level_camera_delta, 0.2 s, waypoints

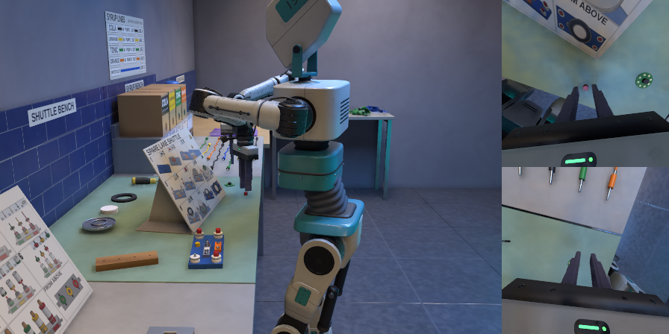R -64 477 2008, 0 100 0, 100 0 5, 24. L -23 530 1801, 0 100 0, -47 0 88, 33. Base. Camera 565, 0 24 97, 100 1 0

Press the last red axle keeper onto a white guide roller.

L499510501500500500500 B500500500
